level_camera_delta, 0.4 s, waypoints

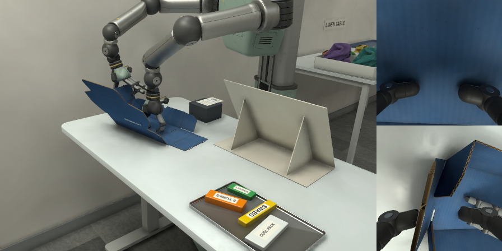R -275 513 1569, 33 94 -12, 88 -35 -33, 40, tips 0 -29 128, 23 102 130, 0 28 131, -23 100 131. L -143 608 1400, -1 100 1, 73 1 -68, 40, tips 0 29 129, 23 -102 130, 0 -29 130, -23 -101 130. Base. Camera 1361, 1 38 92, 100 -2 0

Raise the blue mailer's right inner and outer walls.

R515493484503493509499t500501500i500502498m500501500r500503497 L503513499499500499522t500505503i500498498m500483508r500498498 B500500500
